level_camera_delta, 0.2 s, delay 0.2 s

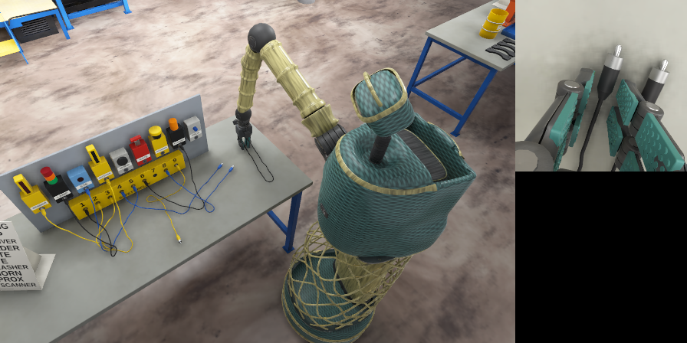R -65 1415 1402, 0 100 0, 90 0 44, 26. Base. Camera 1433, 1 76 65, 100 -1 0

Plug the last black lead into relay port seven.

R501498498500500500474 B500500500
